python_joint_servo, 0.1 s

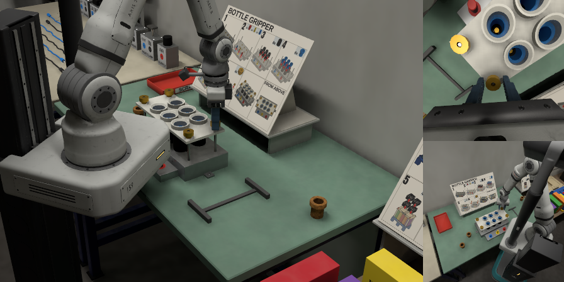R joints -65 28 131 0 22 -139, 224 352 966, 0 0 -100, -41 91 0, 37. Torso joints 613. Base. Camera 755 -987 1731, -33 80 -50, 93 38 1
arm.servo_j([-1.135, 0.484, 2.284, -0.002, 0.378, -2.423])
arm.gripper.move(0.037)
torso.move(0.613)
base.move(0.000, 0.000, 0.000)

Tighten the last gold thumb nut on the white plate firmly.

arm.servo_j([-1.132, 0.483, 2.288, 0.011, 0.368, -2.874])
arm.gripper.move(0.000)
